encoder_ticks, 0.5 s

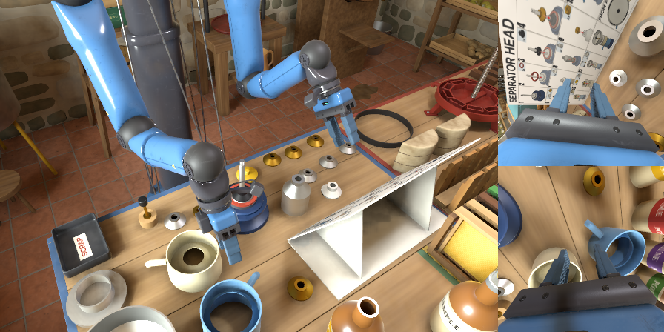R joints -10 20 97 -1 -99 106, 604 -125 114, 31 4 -95, 95 -11 31, 47. L joints 5 3 132 0 -95 97, 529 260 208, 64 7 -77, -75 -19 -64, 39. Torso joints 638. Base. Camera 987 -316 776, -61 38 -69, 52 85 1
1932,2281,3147,2037,925,3253,47,2110,2082,3546,2042,971,3147,39,638,0,0,2048

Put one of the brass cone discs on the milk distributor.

1878,2452,2813,2104,1090,3701,47,2110,2082,3546,2043,972,3147,39,638,0,0,2048
